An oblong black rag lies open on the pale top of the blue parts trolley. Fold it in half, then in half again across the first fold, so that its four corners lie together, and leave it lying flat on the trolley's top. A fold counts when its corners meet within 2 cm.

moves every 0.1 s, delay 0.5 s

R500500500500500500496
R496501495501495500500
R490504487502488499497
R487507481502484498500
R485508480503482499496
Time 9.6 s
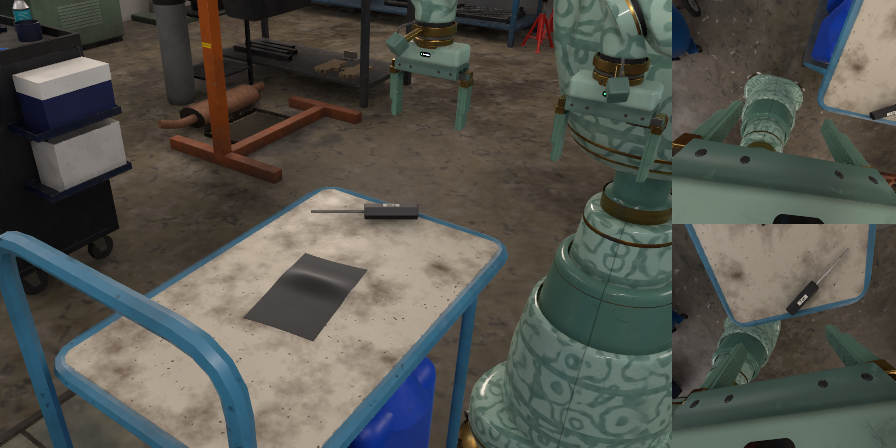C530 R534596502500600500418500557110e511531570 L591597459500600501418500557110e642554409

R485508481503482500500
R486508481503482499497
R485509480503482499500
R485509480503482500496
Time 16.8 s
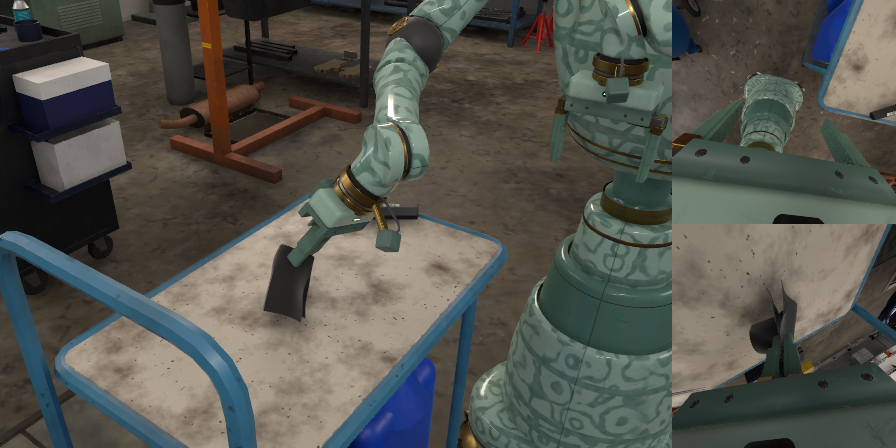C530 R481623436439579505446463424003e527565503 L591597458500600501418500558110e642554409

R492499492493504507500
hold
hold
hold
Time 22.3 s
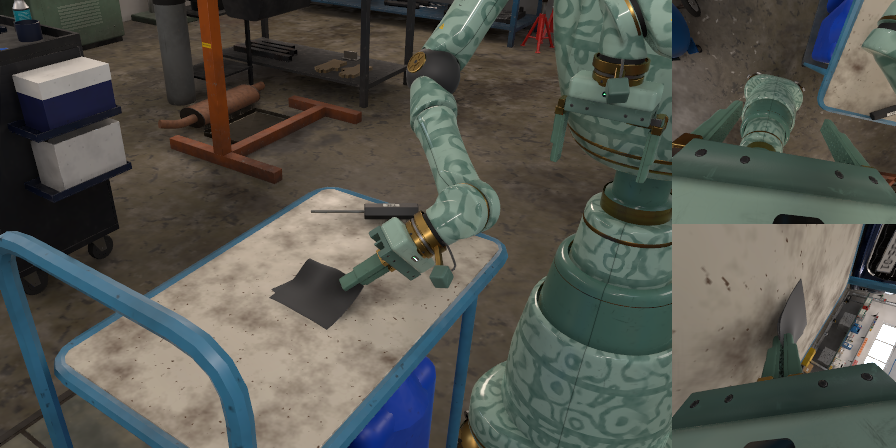C530 R499642447419559494452428450003e537580516 L591597458500600501418500558110e642554409

hold
R501499500
hold
hold
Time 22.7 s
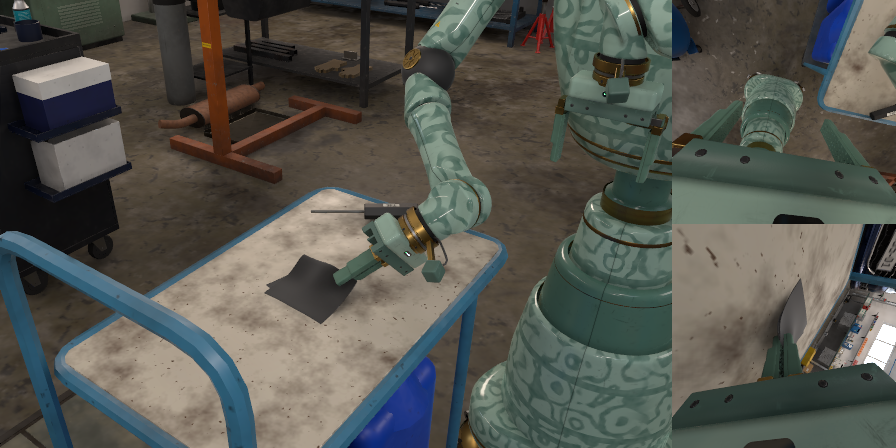C530 R496642451419559493452428450003e535580519 L591597458500600501418500558110e642554409

R500499500493503500500
R499498499487506501500
R499497499484507501500
R499497499484507502500
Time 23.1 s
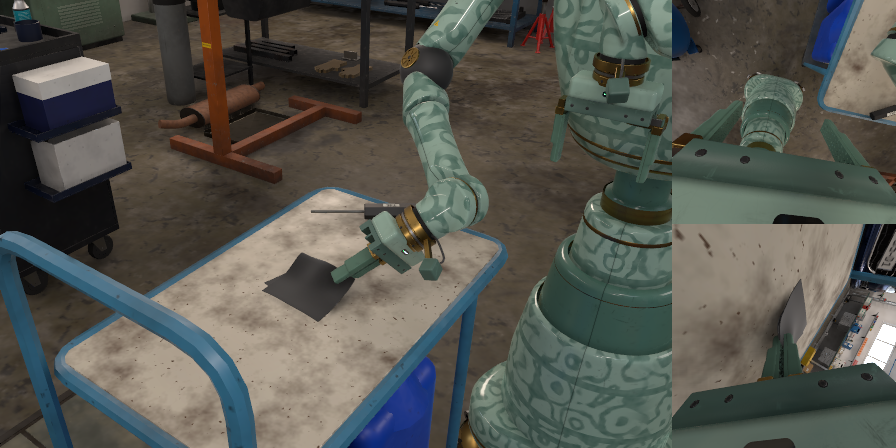C530 R496642451419559493452428450003e535579520 L591597458500600501418500558110e642554409

R499497500484507502500
R499497500484507502500
R499497501484507502500
R500496501484506501500
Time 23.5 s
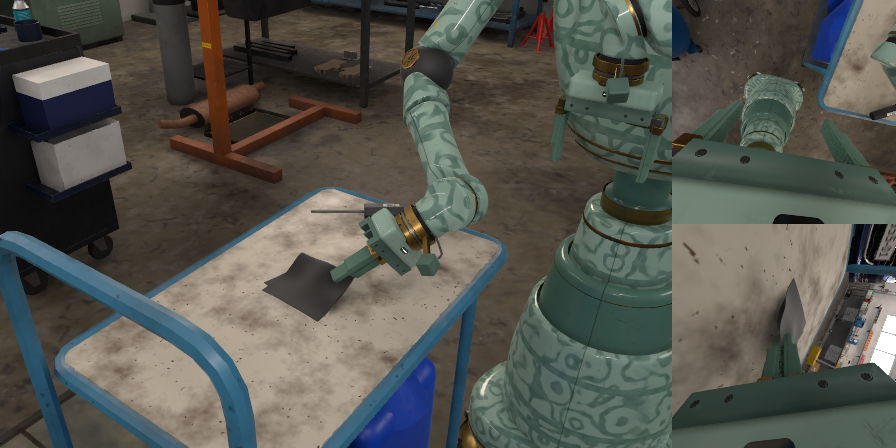C530 R496641451419557491450422462003e535580522 L591597458500600501418500558110e642554409

R500496500483505500500
R499496501483504498500
R499496502483504498500e496498511
R499496502483504497500
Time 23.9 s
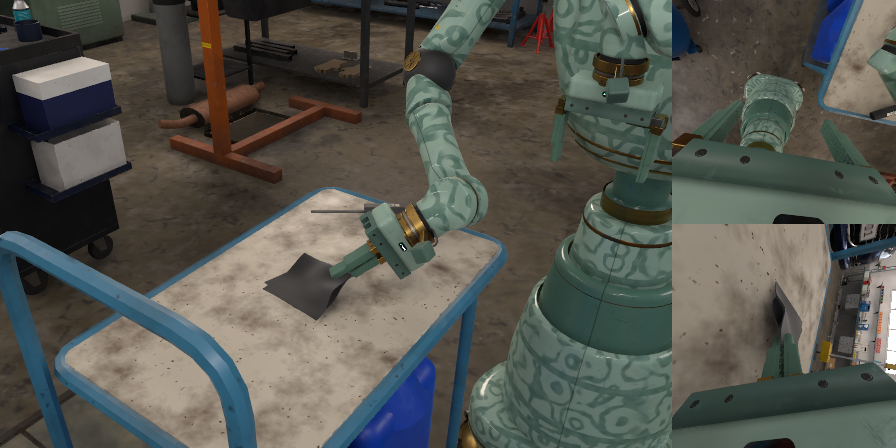C530 R495640451416553487449415487003e537581524 L591597458500600501418500558110e642554409

R499497502483503497500
R500497502483502498500
R500497502483503499500
R500497502484503499500
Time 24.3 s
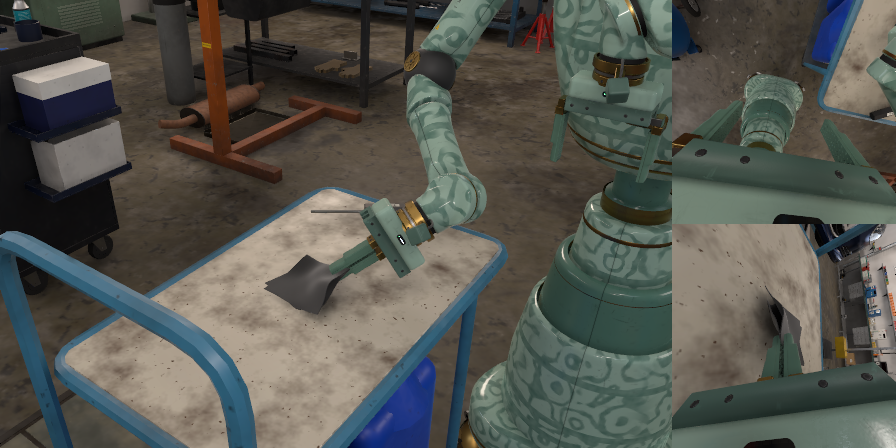C530 R495639451416550480447416512003e537583528 L591597458500600501418500558110e642554409

R500498501490501499500
hold
hold
hold
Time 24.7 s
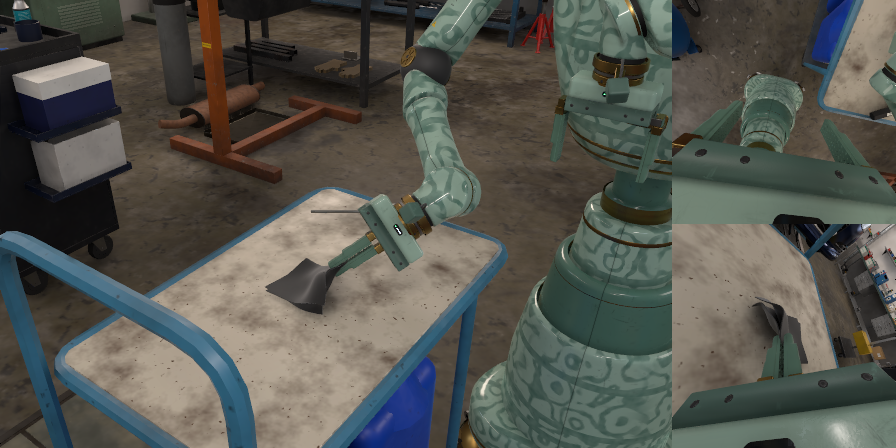C530 R494638452417547472445424535003e536582533 L591597458500600501418500558110e642554409

hold
R499498502493501496500
R499497503486501492500
R499497503484501491500
R498496503484500491500
R498496503484500489500e490491516
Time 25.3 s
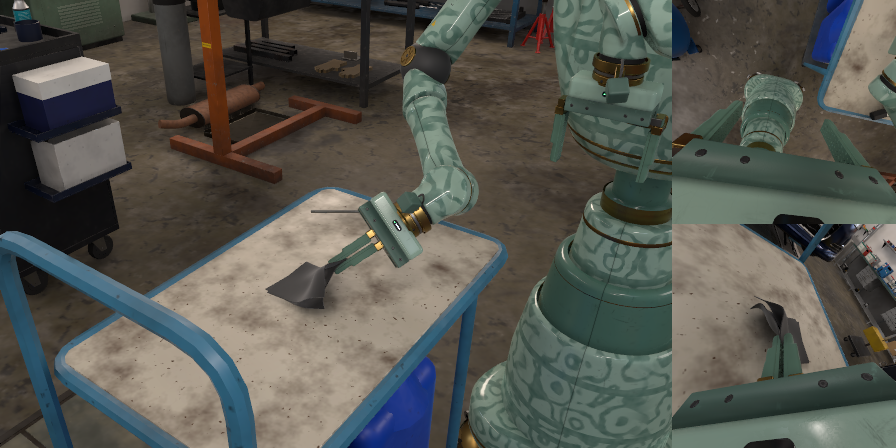C530 R494637452417545468445430545003e536582536 L591597458500600501418500558110e642554409

R498497504485500488500e490491516
R498498503486500488500e492491515
R498498503486500487500
R497498503486500487500
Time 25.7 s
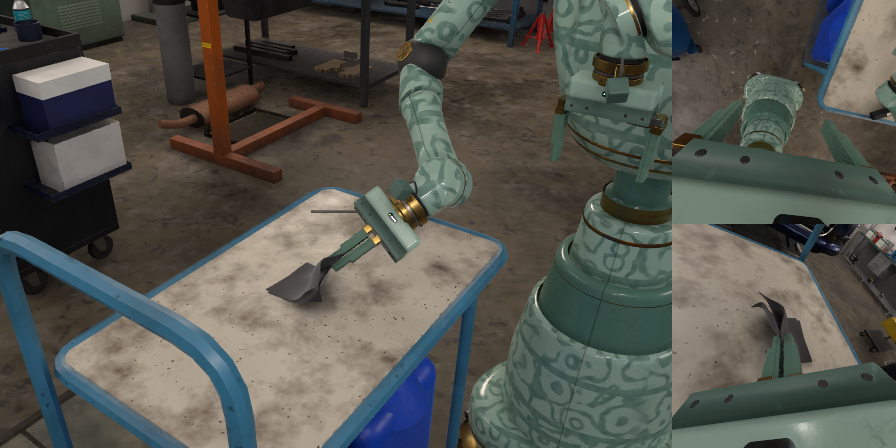C530 R494636453420547462440443556003e535581540 L591597458500600501418500558110e642554409

R497498503487500487500
R497498503487500487500
R498499504487500487500
R497499503486499487500
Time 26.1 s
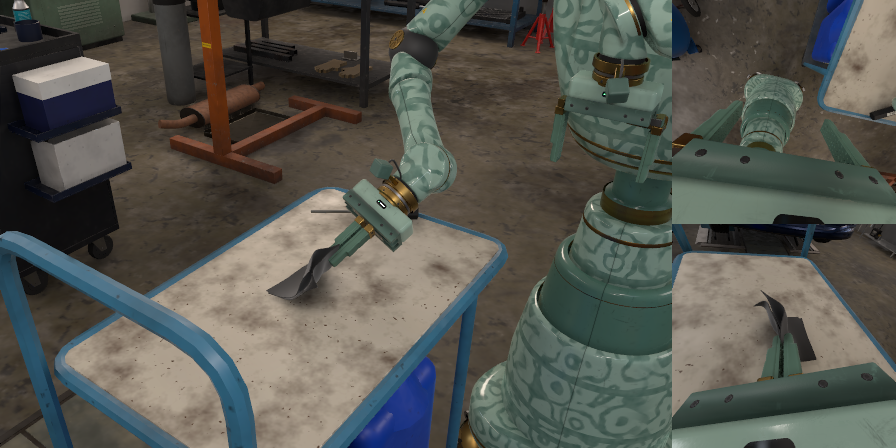C530 R493635454429550451432468566003e531578547 L591597458500600501418500558110e642554409

R497499504486499487500
R497500503487500487500e498495510
R498500503487500487500
R498500503486500487500
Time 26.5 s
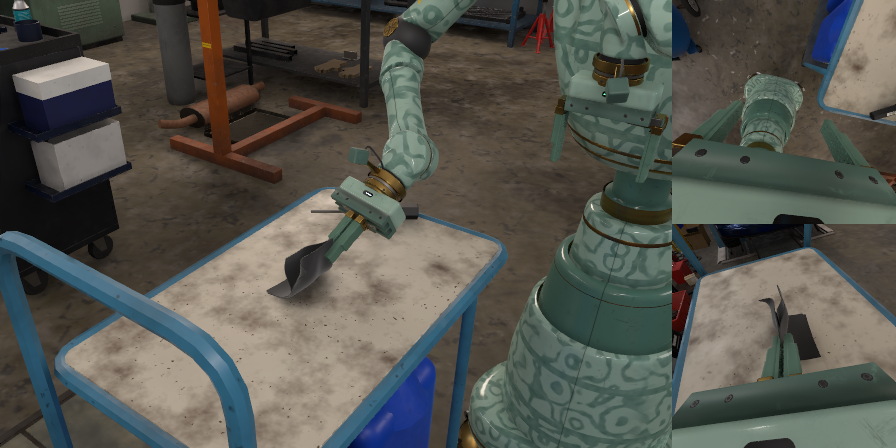C530 R491634455439553442429495570003e529574553 L591597458500600501418500558110e642554409

R497500503486499487500
R497500502487499487500
R498500502487500487500
R498501502486500487500
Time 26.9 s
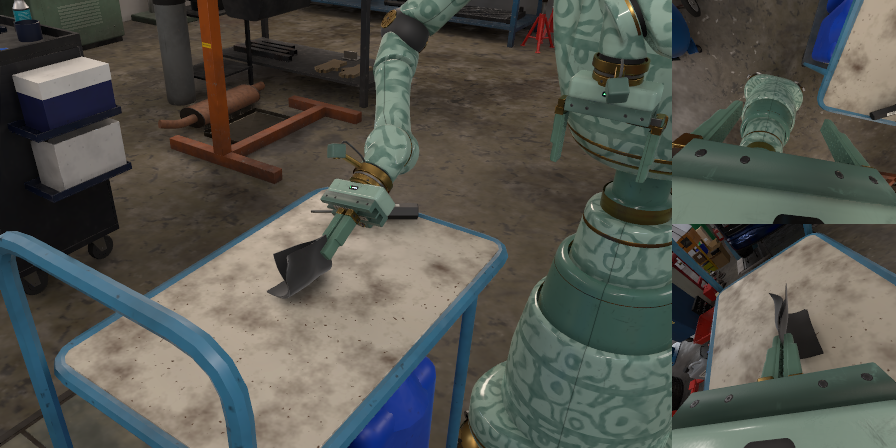C530 R490634457449551431431523568003e528572558 L591597458500600501418500558110e642554409

R498502503486500487500
R498502503488500486500
R498502502491501485500
R498502500495501483500
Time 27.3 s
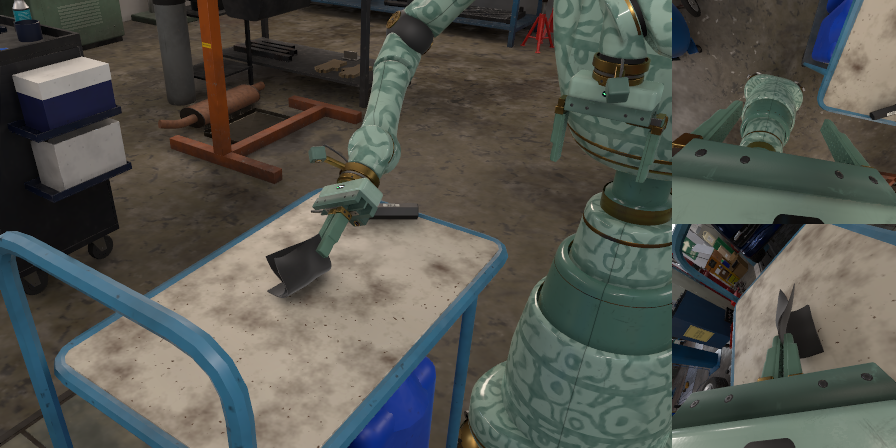C530 R489635458459546421438549561003e531574561 L591597458500600501418500558110e642554409

R498502500499501483500
R498501501501500489500
hold
hold
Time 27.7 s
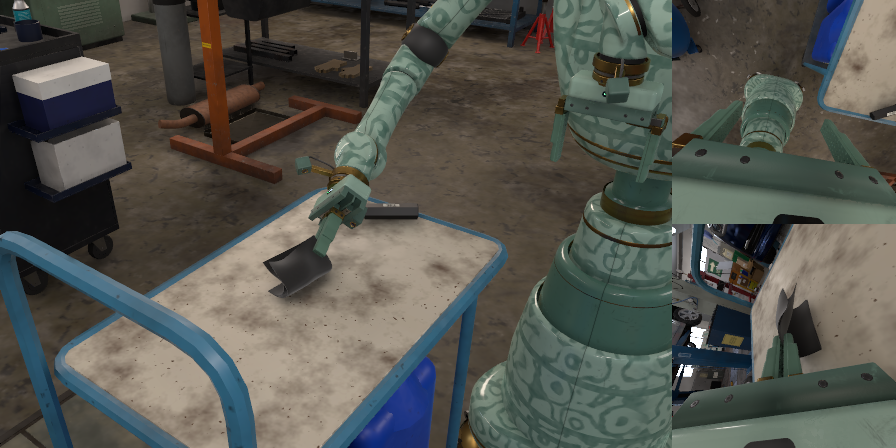C530 R488635459468538413450571549003e539579561 L591597458500600501418500558110e642554409

hold
hold
hold
R501500500501500499500
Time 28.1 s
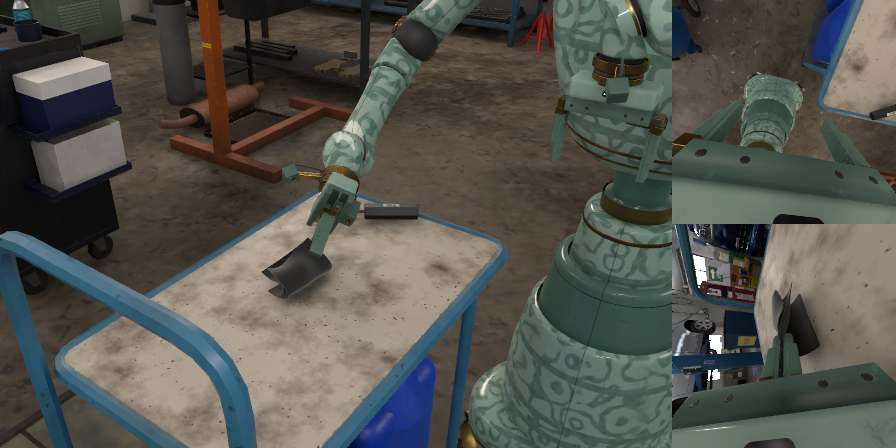C530 R487636459475541412468582547003e533575560 L591597458500600501418500558110e642554409

R500501500
R500501500501500498500
R500501500502500498519
R502497500
R504493500
R506494507
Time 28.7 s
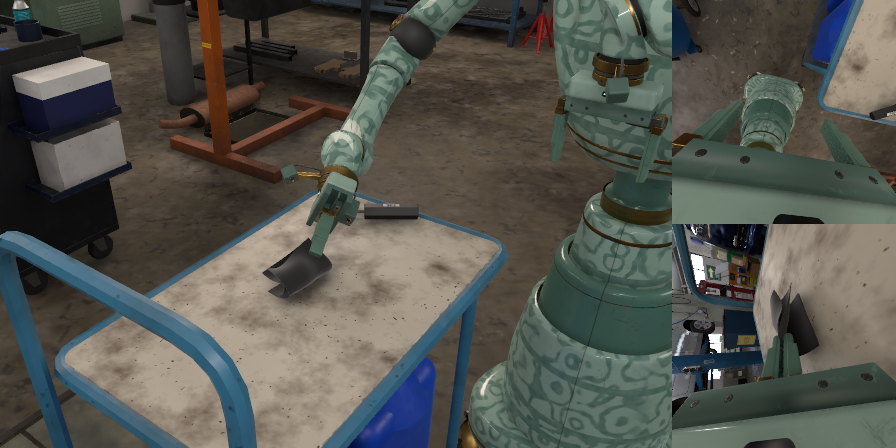C530 R487636459476542412468582548003e532575560 L591597458500600501418500558110e642554409

R505496515
R506497520
R506497519501500501492
R504495510507500504500
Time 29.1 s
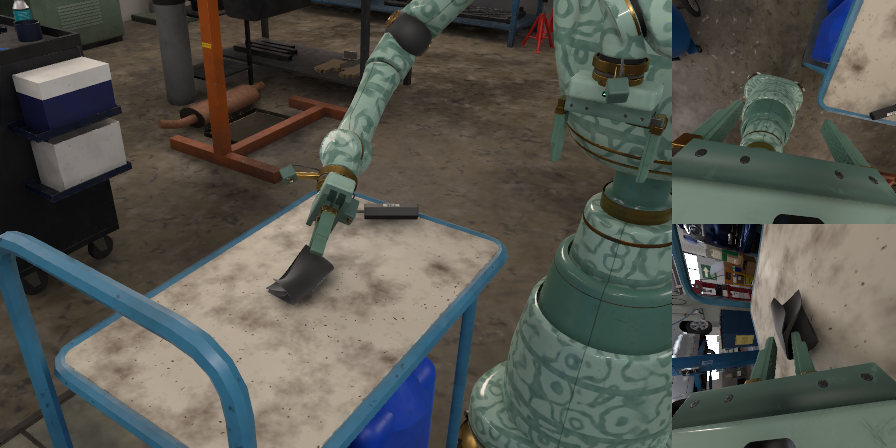C530 R487636459477544413470582549022e530573560 L591597458500600501418500558110e642554409

R501492499513500508494
R499490493515500509500
R498492494515500508500
R498496498510500505500
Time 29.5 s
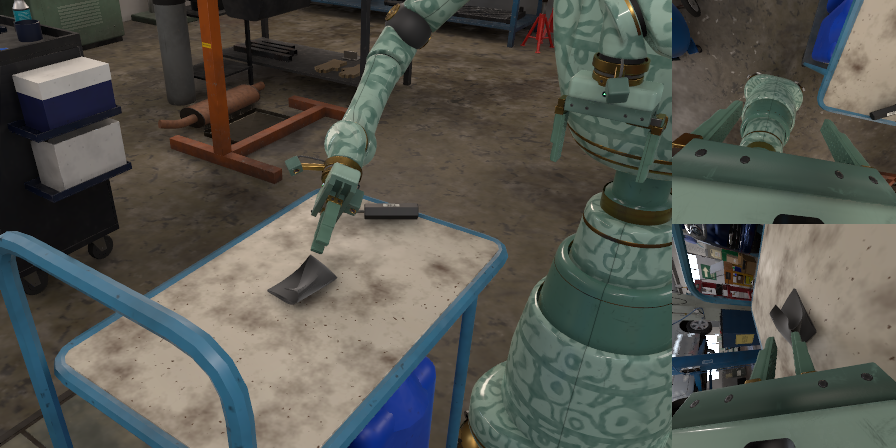C530 R489634464477544413470581550022e531571566 L591597458500600501418500558110e642554409

R499498501504500502500
hold
R500499500500500500500
hold
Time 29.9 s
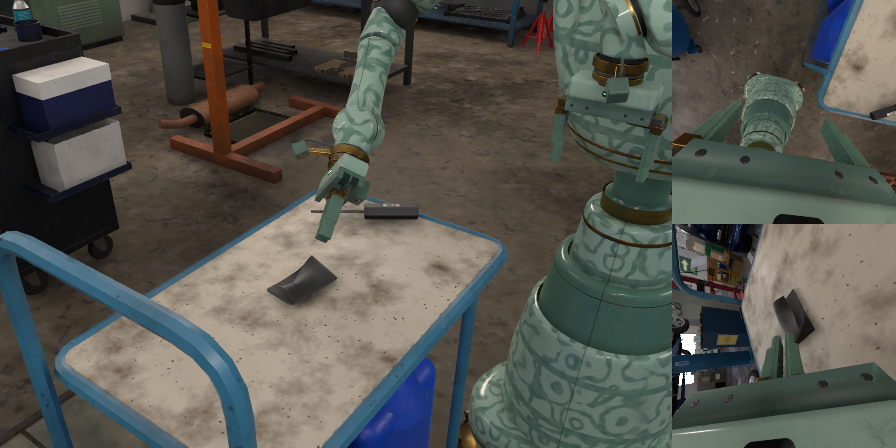C530 R490632465472554421462570561005e522561566 L591597458501600501418500557110e642554409

R500501498500500500495
R498508488
R496516479e500514476
R496520482
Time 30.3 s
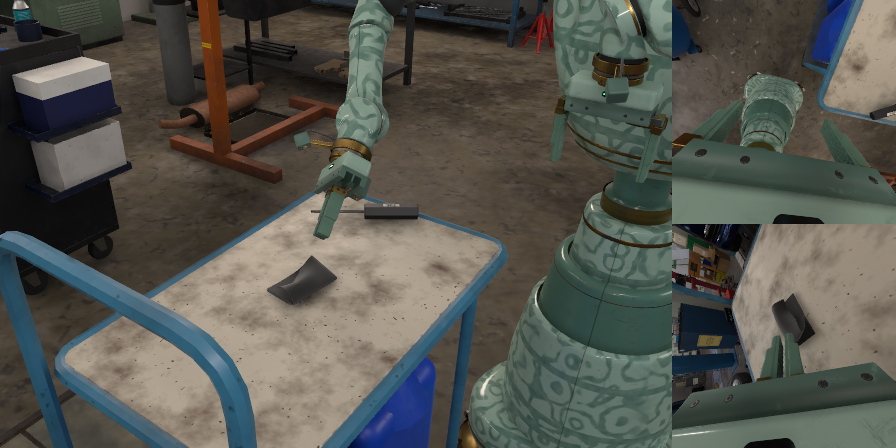C530 R489630465469560426459562567005e517556564 L591597459500600501418500558110e642554409

R497520492
R499518499 L501499501
R500514501
R500508500
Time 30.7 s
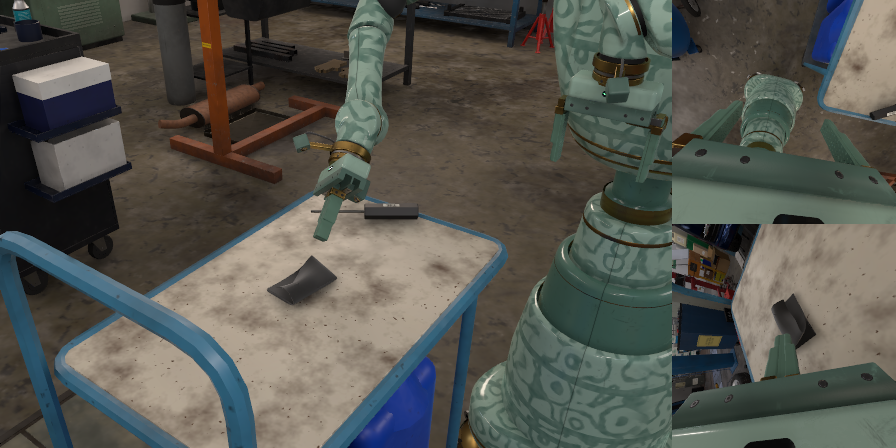C530 R489632463469560426459562567000e517557561 L591597459500600501418500558110e642554409

hold
hold
hold
hold
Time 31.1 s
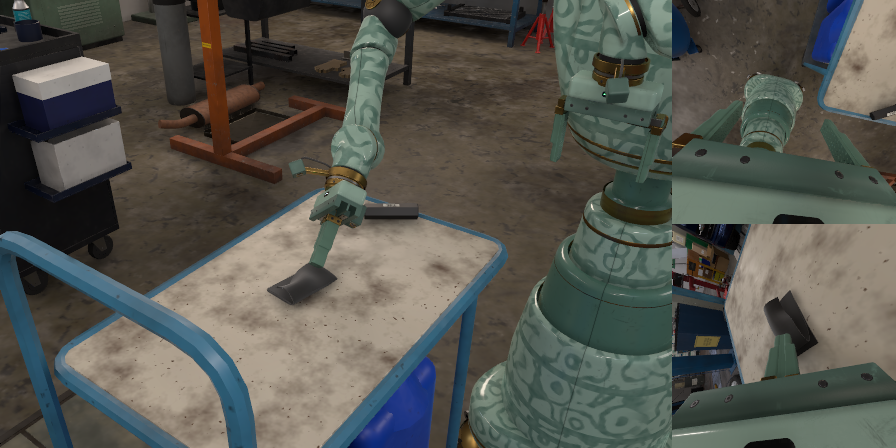C530 R488640458469560426459562567000e520564554 L591597459500600501418500558110e642554409

R500486501501500500510
R500472501501500500507
R500476500
hold
hold
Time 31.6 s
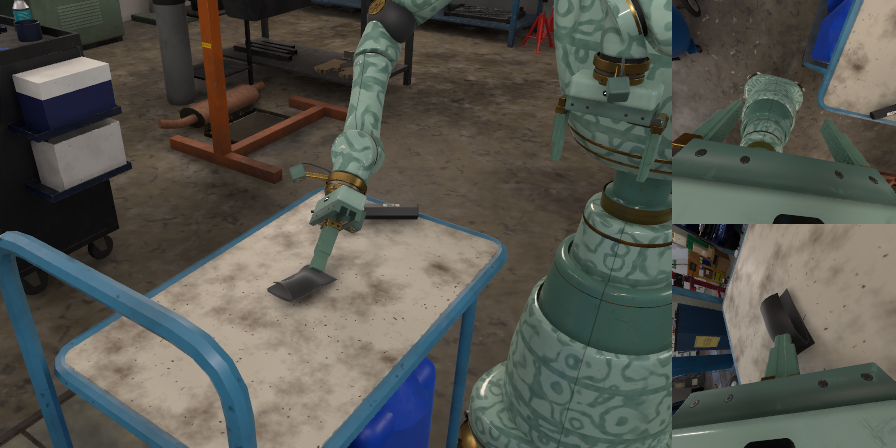C530 R488642458469559426459562567000e521566554 L591597459500600501418500558110e642554409

hold
hold
hold
R499500496506495500500
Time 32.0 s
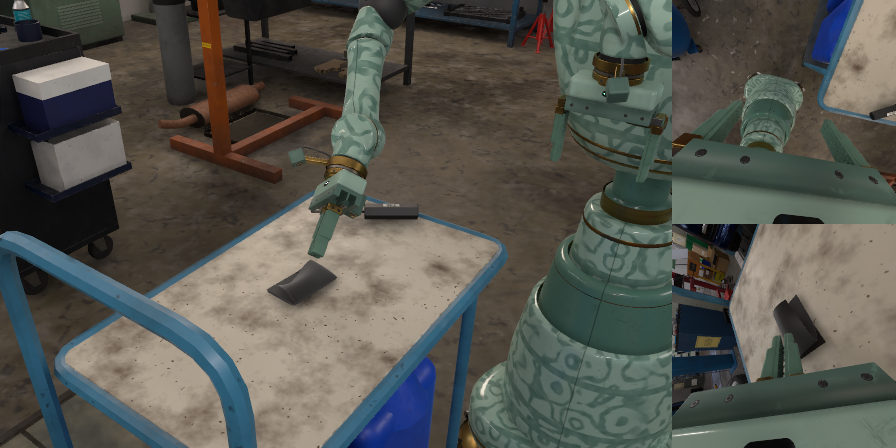C530 R488634458469560426459562567004e517559556 L591597458501600501418500558110e642554409

R498500492512490501500
R494500492514489502500
R495501493515489503495
R495500493516490503500
R495500492516490503500
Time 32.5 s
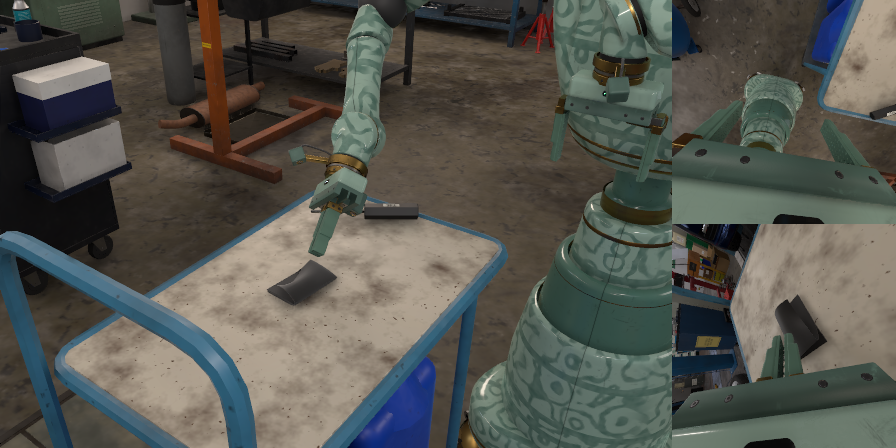C530 R488634458470561427459561568004e517559556 L591597459500600501418500558110e642554409

R494500491516490503500
R494501492517491504500
R492500492517493505500
R491499491517494505500e508476445
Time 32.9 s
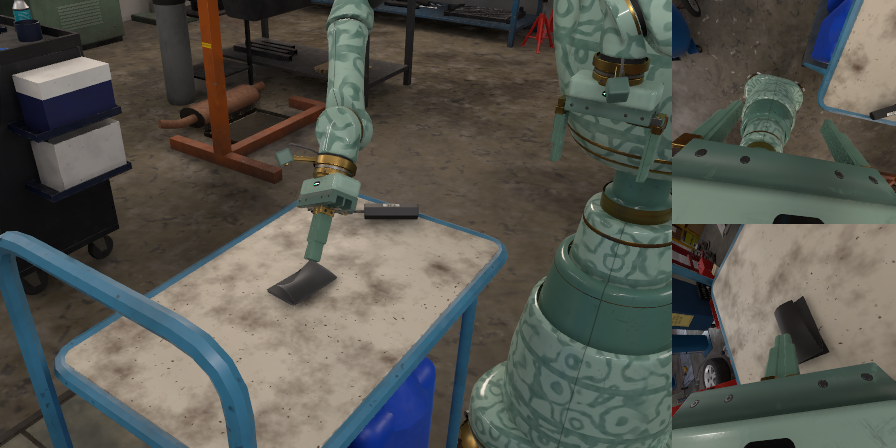C530 R486634453478573436445545570000e508547544 L591597458501600501418500558110e642554409

R491502490518496505500e512490455
R494507490517497505500e513506465
R497512493512498503500e510518480
R498516498507500502500e508522493
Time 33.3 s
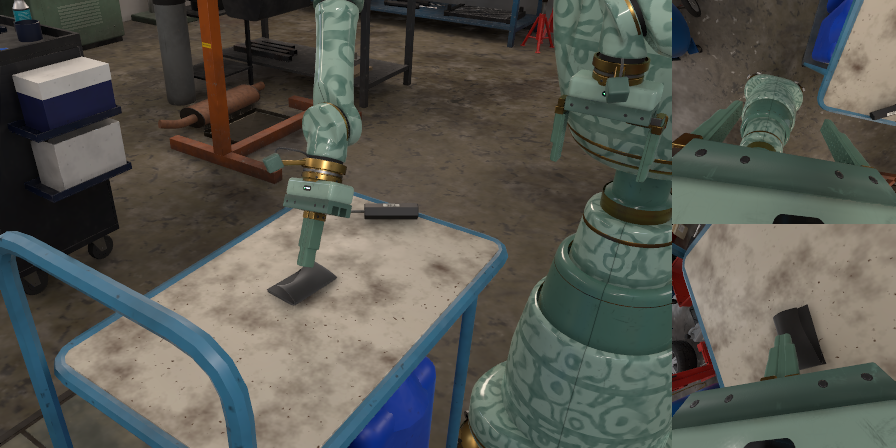C530 R483635450481585451434525570000e504533524 L591597458501600501418500558110e642554409

R498516501503500501500e505521499
R498513502e503517502
R498511503e502514503
R498510503e502512503
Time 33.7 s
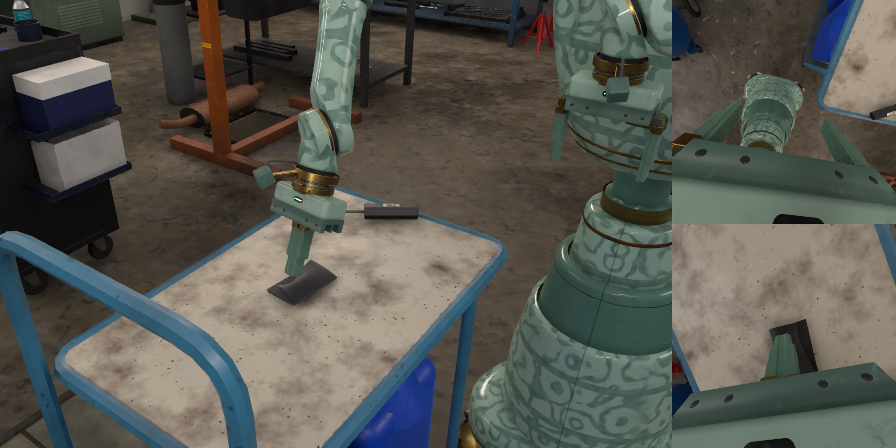C530 R479636445476593471428504570000e509528506 L591597458500600501418500558110e642554409

R499509503
hold
hold
hold
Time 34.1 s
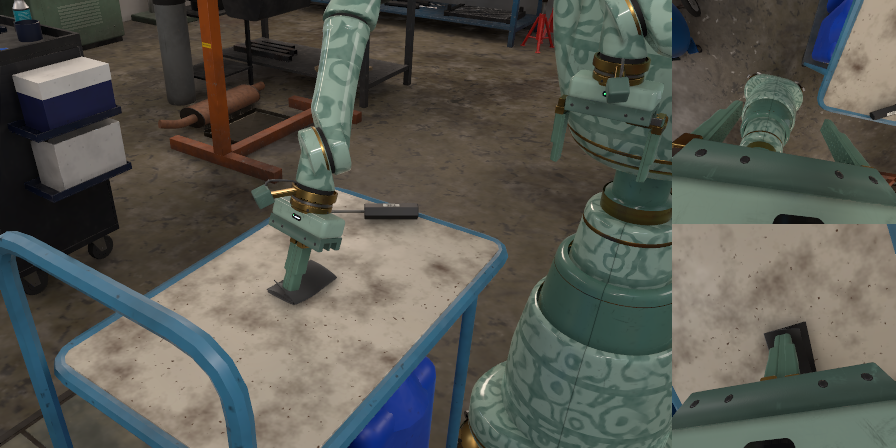C530 R478642446475594475428500570000e511537504 L591597458500600501418500557110e642554409

R500500502e499501504
R500491503501500500510e495496510
R500486502e494491513 L499500500
R502481502500500500520e492491514
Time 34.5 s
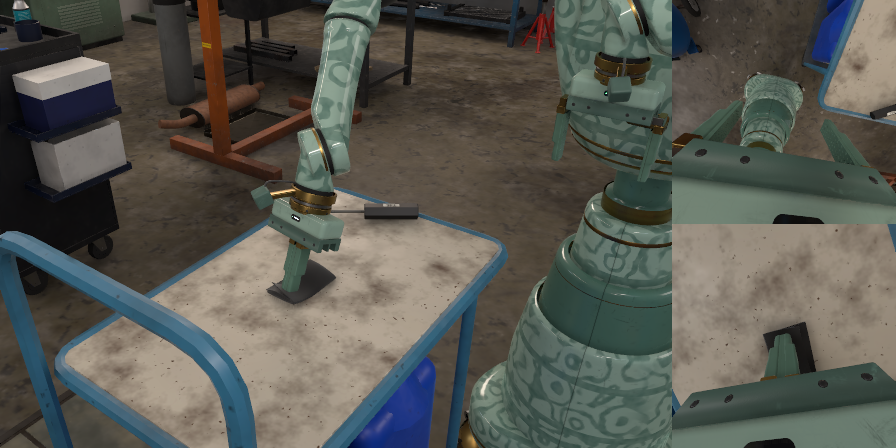C530 R478642446475593474428501570000e511539505 L591597459500600501418500557110e642554409

R505479503e492491517
R504480503e493492517
R503488502
hold
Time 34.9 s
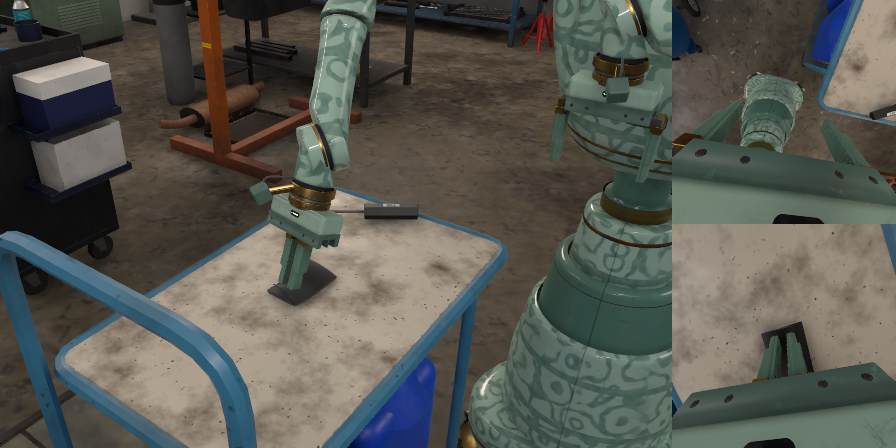C530 R477640447475594475428500570010e510538508 L591597458501600501418500558110e642554409

hold
hold
hold
hold
